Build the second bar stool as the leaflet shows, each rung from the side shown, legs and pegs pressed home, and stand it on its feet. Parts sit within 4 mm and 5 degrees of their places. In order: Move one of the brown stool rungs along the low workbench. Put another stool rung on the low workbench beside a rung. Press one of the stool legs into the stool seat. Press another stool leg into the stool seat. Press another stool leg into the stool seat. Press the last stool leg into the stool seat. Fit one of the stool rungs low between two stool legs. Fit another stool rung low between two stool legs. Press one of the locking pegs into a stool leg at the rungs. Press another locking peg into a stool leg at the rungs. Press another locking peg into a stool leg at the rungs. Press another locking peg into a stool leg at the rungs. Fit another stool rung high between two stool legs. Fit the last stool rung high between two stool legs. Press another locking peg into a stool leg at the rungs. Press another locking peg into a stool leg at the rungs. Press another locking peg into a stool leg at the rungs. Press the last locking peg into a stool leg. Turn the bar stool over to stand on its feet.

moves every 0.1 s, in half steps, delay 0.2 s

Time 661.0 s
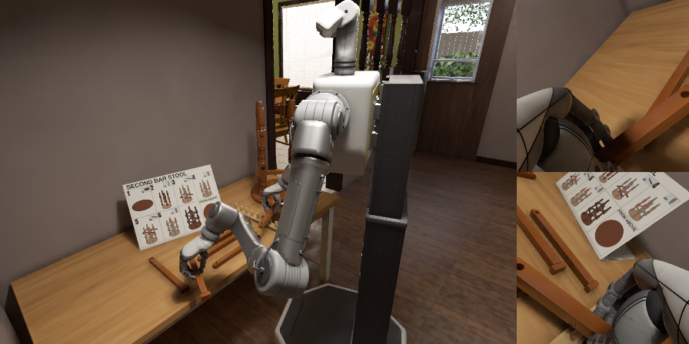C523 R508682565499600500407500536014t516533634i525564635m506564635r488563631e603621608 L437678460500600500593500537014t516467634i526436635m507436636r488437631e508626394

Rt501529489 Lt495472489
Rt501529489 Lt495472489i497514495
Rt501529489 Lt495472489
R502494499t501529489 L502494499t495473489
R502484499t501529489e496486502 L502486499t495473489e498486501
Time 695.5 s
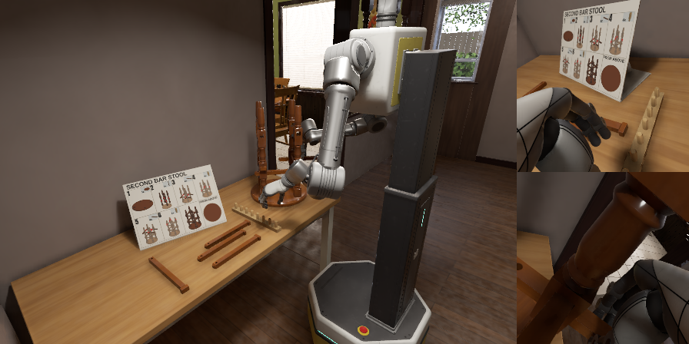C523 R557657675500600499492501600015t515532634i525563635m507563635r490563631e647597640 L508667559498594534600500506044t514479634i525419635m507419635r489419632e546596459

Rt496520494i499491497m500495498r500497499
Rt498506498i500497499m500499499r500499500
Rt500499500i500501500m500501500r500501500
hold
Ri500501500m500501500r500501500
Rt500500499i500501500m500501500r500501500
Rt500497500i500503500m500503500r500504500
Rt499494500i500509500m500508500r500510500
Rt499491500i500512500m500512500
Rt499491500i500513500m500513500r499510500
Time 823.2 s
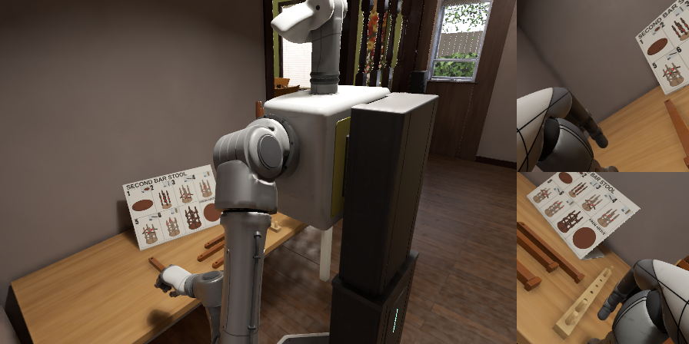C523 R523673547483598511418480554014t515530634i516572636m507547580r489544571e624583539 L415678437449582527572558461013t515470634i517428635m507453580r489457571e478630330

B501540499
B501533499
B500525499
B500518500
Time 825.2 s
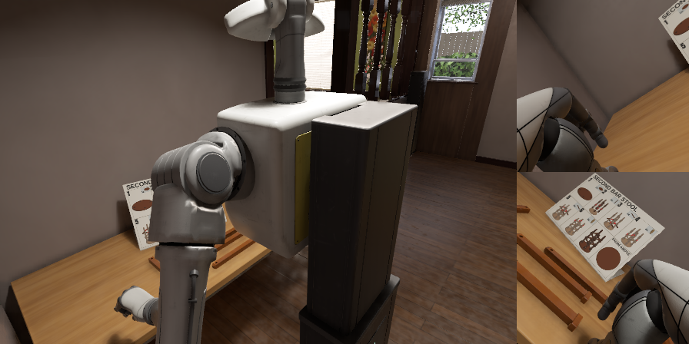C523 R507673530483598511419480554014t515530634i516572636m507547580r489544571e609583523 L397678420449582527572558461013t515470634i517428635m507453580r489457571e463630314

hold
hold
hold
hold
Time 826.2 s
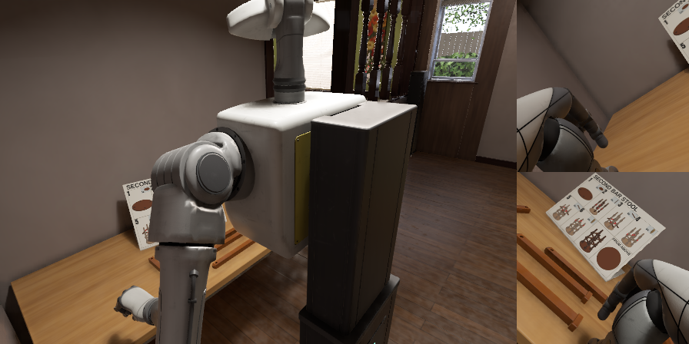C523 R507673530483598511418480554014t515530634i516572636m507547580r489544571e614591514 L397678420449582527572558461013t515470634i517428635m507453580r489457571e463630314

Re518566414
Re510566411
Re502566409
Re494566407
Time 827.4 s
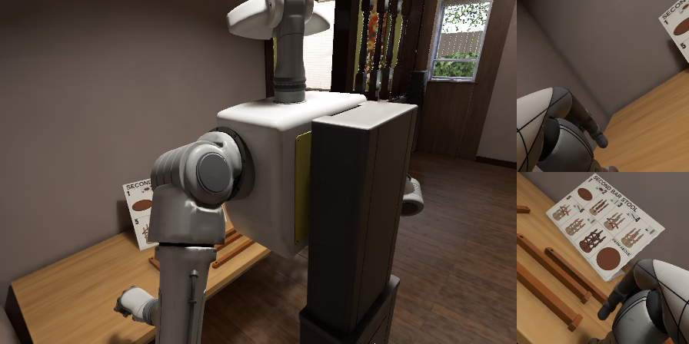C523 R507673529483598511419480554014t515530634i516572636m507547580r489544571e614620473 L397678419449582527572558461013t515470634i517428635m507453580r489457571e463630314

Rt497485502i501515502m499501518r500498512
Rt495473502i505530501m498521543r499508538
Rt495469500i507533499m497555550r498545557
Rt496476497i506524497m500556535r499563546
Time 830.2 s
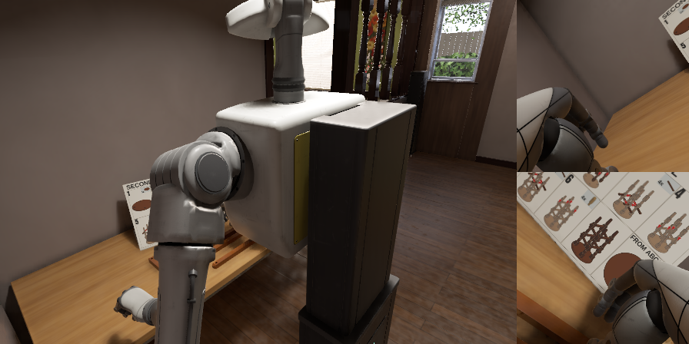C523 R456687551501600500427501569030t515528634i525574635m506574635r489575631e554636497 L397678419449582527572558461013t515470634i517428635m507453580r489457571e463630314

hold
R502500499
R501514496
R500528494
R500522494
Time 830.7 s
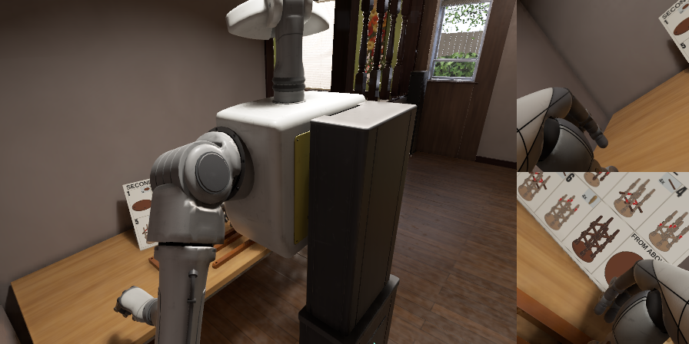C523 R456688550500600500427500568031t515527634i525575635m506574635r489575631e554636496 L397678419449582527572558461013t515470634i517428635m507453580r489457571e463630314

R501508498501502502500
R500512500
R500528500
R500534500
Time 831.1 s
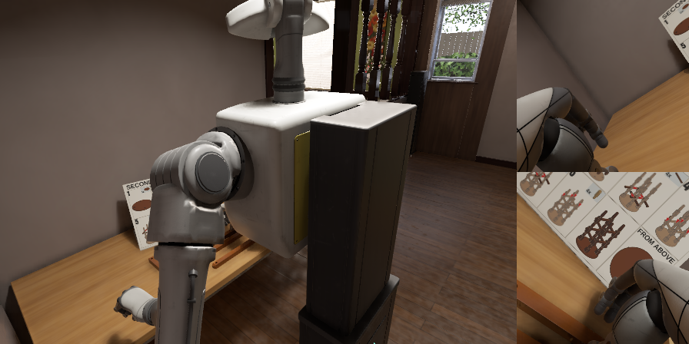C523 R455692550500600500428499569031t515527634i525575635m506574635r489575631e553637495 L397678419449582527572558461013t515470634i517428635m507453580r489457571e463630314

R501532502
R501524502
R502514501
R502506501500500500500
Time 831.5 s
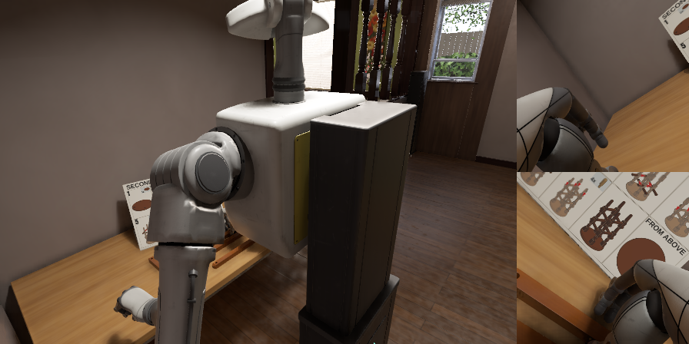C523 R455699550500600500428500569031t515527634i525575635m506574635r489575631e552637493 L397678419449582527572558461013t515470634i517428635m507453580r489457571e463630314

hold
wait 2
R503498497t500503500i500498500m500497500r500497500
R505498495t501504500i500496500m500495500r500495500
R506496493t501504500m500495500r500495500
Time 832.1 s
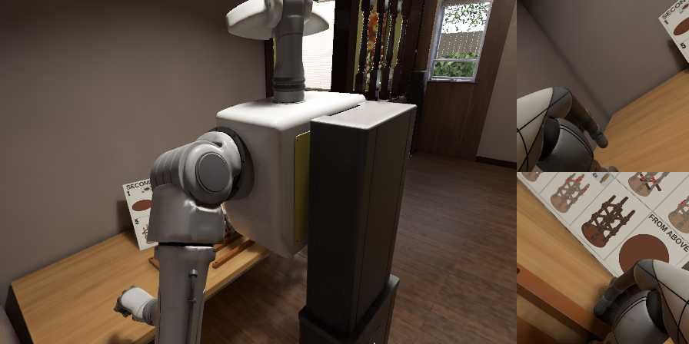C523 R455700550500600500428500569030t515528634i525574635m506573635r489574631e551637493 L397678419449582527572558461013t515470634i517428635m507453580r489457571e463630314

R505496495t501504500i500496500m500495500r500495500
R503498497i500496500m500495500r500495500
Rt500503500i500496500m500495500r500495500
Rt501503500i500496500m500499499r500494500
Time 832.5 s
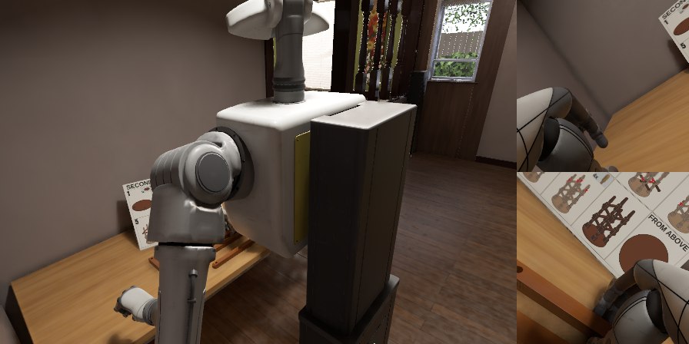C523 R456699549500600500428500569020t516532634i525569635m506567636r489568632e552638493 L397678419449582527572558461013t515470634i517428635m507453580r489457571e463630314

Rt500499500i500496500m500501499r500499500
Ri500496500
Rt500502500i500501500r500498499
Rt501514496i499496498m500497499r500497499
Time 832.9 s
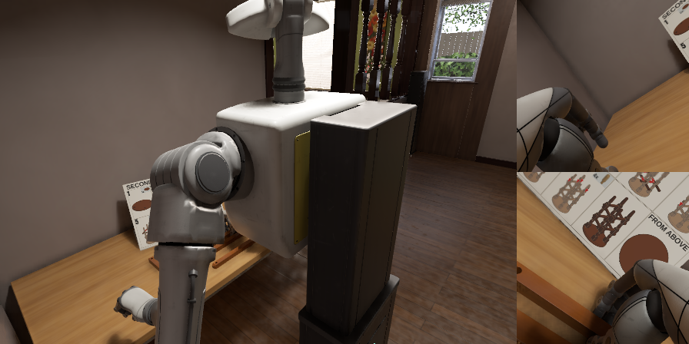C523 R456699549500600500428500569019t515531634i525566635m506567635r489565632e552638493 L397678419449582527572558461013t515470634i517428635m507453580r489457571e463630314

Rt503525492i499490496m500493498r500496499
Rt503531488i498484494m500491497r500495498
Rt503528489r500494498
R501496498t503528489
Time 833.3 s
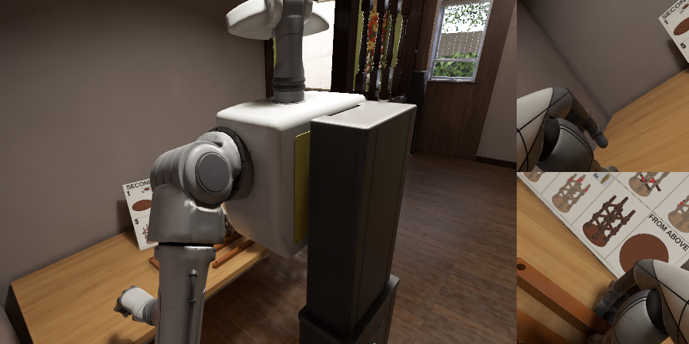C523 R456700549500600500428500569015t516535634i525566635m506565635r489565632e552638493 L397678419449582527572558461013t515470634i517428635m507453580r489457571e463630314

R502490499t503528489
R502482501t502528489
R502472501t502528489
R500462500t502528489
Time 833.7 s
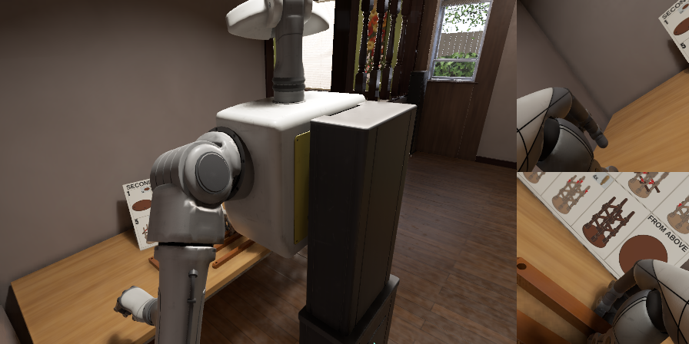C523 R456698549500600500428500569014t516535634i525565635m506565635r489564631e553638493 L397678419449582527572558461013t515470634i517428635m507453580r489457571e463630314

R500456500t502528489
R502454499t502528489
R518450495500502500500t502528489
R539446492500504500500t502527489e542494507
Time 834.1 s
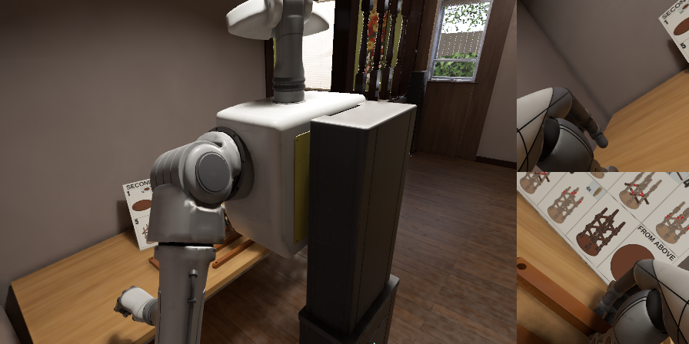C523 R456690549499600500428499569014t516535634i525565635m506565635r489564631e554637494 L397678419449582527572558461013t515470634i517428635m507453580r489457571e463630314

R567452489500508500500t502527489
R587462485498510499500t502527489
R597468485498512499500t502527490
R599468488501512498500t502527490
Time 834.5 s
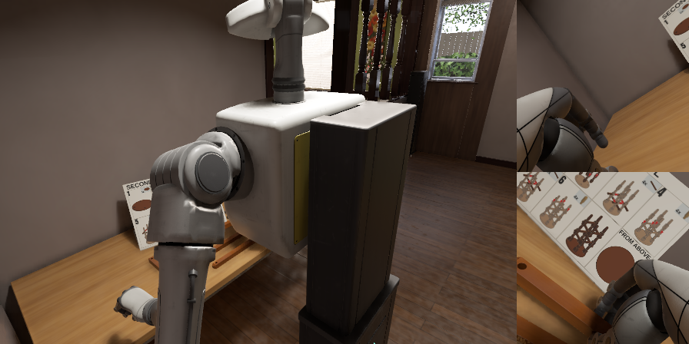C523 R469680547499600500431499573014t516535634i525565635m506565635r489564631e566636493 L397678419449582527572558461013t515470634i517428635m507453580r489457571e463630314

R596468491501512498500t502527490
R595468493499512498500t502527490
R596470499498512499500t502527489
R598472506500514500500t502527489
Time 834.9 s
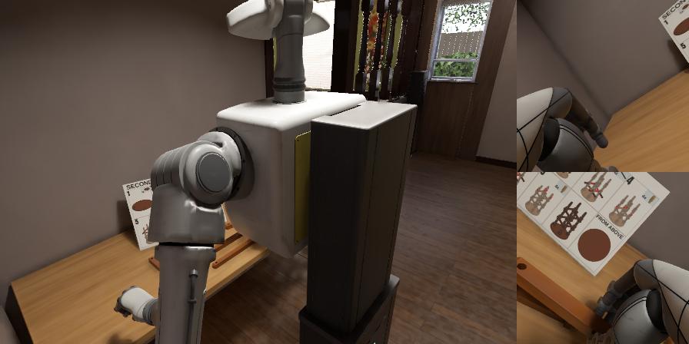C523 R491673545500600500439500579014t516535634i525565635m506565635r489564631e583634487 L397678419449582527572558461013t515470634i517428635m507453580r489457571e463630314

R597476516501514498500t502527489
R595476524501514498500t501527490
R594478528498514499500t501527490
R597478531500516500500t501527490e563464490
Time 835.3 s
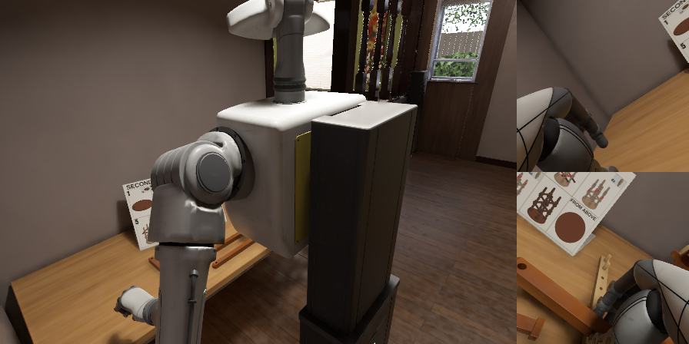C523 R508669548500600500446500584014t516535634i525565635m506565635r489564631e597629482 L397678419449582527572558461013t515470634i517428635m507453580r489457571e462630314

R596478535501516498500t501527490
R594480536501516498500t501527490
R593480538501514498500t501527489
R593478538501514498500t501527489
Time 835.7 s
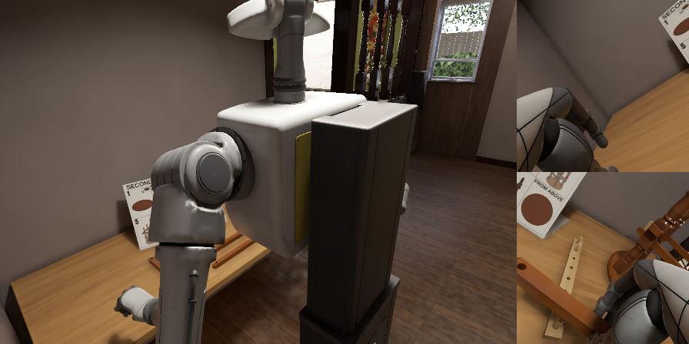C523 R528665555500600500456500590014t516534634i525565635m506565635r489564631e609622480 L397678419449582527572558461013t515470634i517428635m507453580r489457571e462630314

R591476538500516500500t501527489
R586472540500516500500t501527490
R581470543501514498500t501527490
R578468548501514498500t501527490
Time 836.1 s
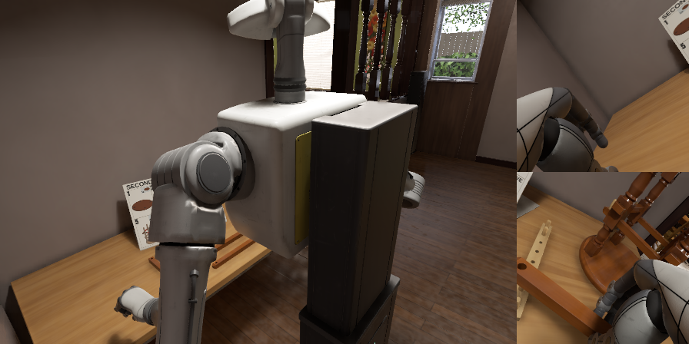C523 R547660564499600499465500594014t516535634i525565635m506565635r489564631e618615478 L397678419449582527572558461013t515470634i517428635m507453580r489457571e462630314

R577466550502514499500t501527489
R577462552502514499500t501527489
R573454557501512498500t501527489
R568450562500512500500t501527490
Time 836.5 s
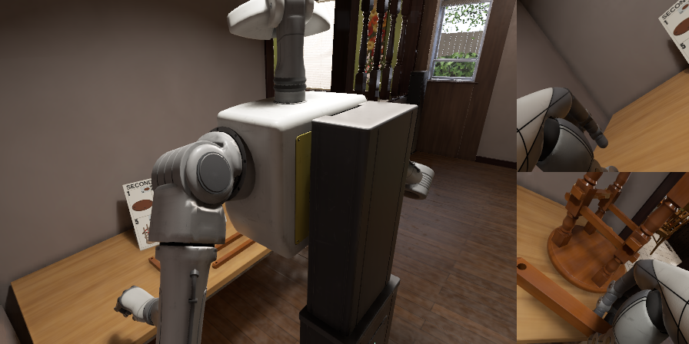C523 R565652576500600500476500597014t516535634i525565635m506565635r489564631e624608480 L397678419449582527572558461013t515470634i517428635m507453580r489457571e462630314

R563448567500512500500t501527490
R558448568502512499500t500527490e510458540
R554446567502512499500t500527489
R557446565501512498500t500527489
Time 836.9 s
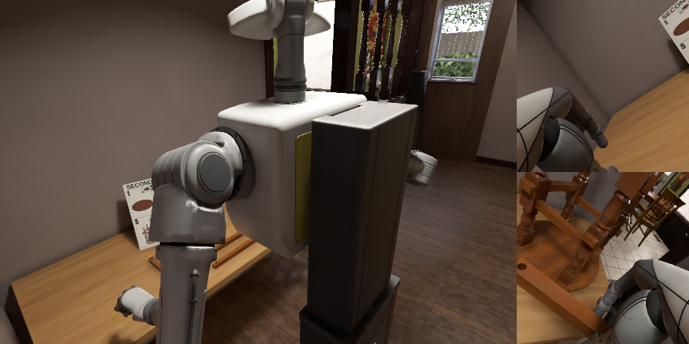C523 R578642590500600500484500599014t516534634i525565635m506565635r489564631e627599488 L397678420449582527572558461013t515470634i517428635m507453580r489457571e462630314

R559444564501510498500t500527489
R558442561502510499500t500527489m500492496
R551442564502508501500t500527490
R541442569500506500500t500527490
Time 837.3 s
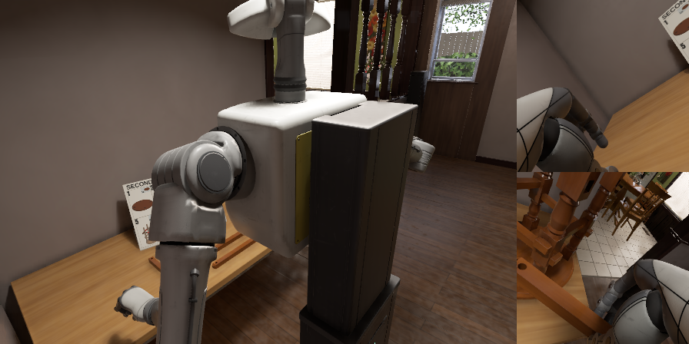C523 R590631604500600500491500600014t516535634i525565635m507565634r489564631e628590497 L397678420449582527572558461013t515470634i517428635m507453580r489457571e462630314

R524440573t500527490
R510440577502500499500t500527490
R503440580502498499500t500527490
R498442576502498499500t500527490
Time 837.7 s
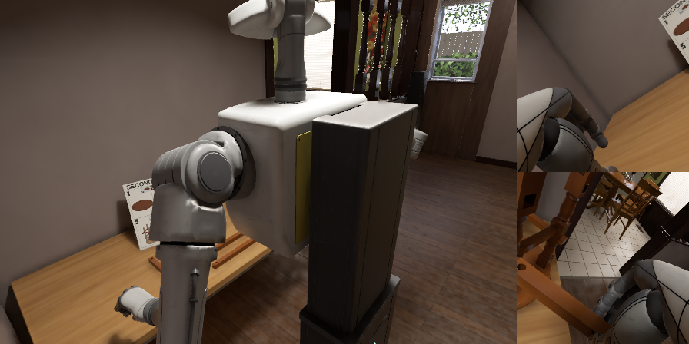C523 R595621618499600499493501600014t516534634i525565635m507565634r489564631e624581509 L397678420449582527572558461013t515470634i517428635m507453580r489457571e462630314

R481454555502498499500t500527489
R462468531t500527489
R458484511t500527490
R465492501t500527490
